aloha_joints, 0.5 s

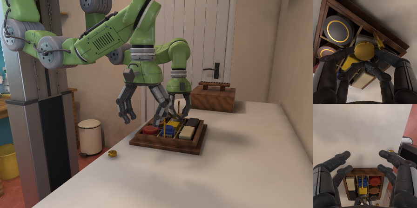R joints 7 -1 62 53 118 150 -72, 534 -252 149, 0 0 -100, -100 -6 0, 61, tips 19 -38 146, 18 38 147, -18 37 147, -18 -38 146. L joints -15 -1 55 46 144 119 10, 542 55 64, 5 -9 -99, 83 56 -1, 34, tips 19 24 145, 18 -26 146, -18 -4 146, -18 4 146. Torso joints 845. Base. Camera 763 -740 333, -36 90 -26, 93 37 0
[-0.262, -0.009, 0.955, 0.811, 2.510, 2.075, 0.167, 0.27, 0.019, 0.024, 0.145, 0.018, -0.026, 0.146, -0.018, -0.004, 0.146, -0.018, 0.004, 0.146, 0.117, -0.021, 1.075, 0.933, 2.057, 2.621, -1.261, 0.48, 0.019, -0.038, 0.146, 0.018, 0.038, 0.147, -0.018, 0.037, 0.147, -0.018, -0.038, 0.146, 0.845, 0.000, 0.000, 0.000]

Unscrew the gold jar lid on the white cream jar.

[-0.263, -0.010, 0.953, 0.814, 2.512, 2.068, 0.172, 0.15, 0.018, -0.011, 0.127, 0.019, 0.026, 0.112, -0.018, 0.043, 0.102, -0.018, -0.043, 0.102, 0.117, -0.019, 1.074, 0.932, 2.057, 2.621, -1.261, 0.48, 0.018, -0.039, 0.146, 0.018, 0.038, 0.147, -0.018, 0.037, 0.146, -0.018, -0.037, 0.146, 0.845, 0.000, 0.000, 0.000]
